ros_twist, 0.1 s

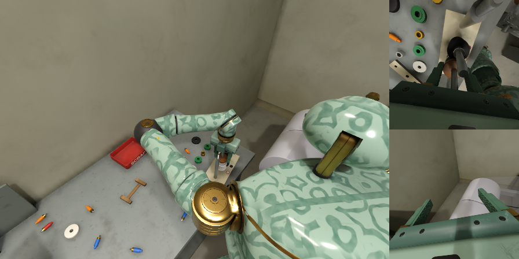R 520 -342 1007, 92 -20 -34, -21 -98 2, 110. L 415 129 903, -1 0 -100, -60 -80 0, 49. Base. Camera -115 312 1594, 72 -8 -69, -11 -99 1

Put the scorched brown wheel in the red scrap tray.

right_twist: {linear: {x: 0.000, y: 0.000, z: 0.000}, angular: {x: 0.00, y: 0.00, z: 0.00}}
right_gripper: {position: 0.110}
left_twist: {linear: {x: -0.001, y: -0.001, z: 0.171}, angular: {x: 0.00, y: 0.00, z: 0.00}}
left_gripper: {position: 0.039}
cmd_vel: {linear: {x: 0.000, y: 0.000}, angular: {z: 0.00}}
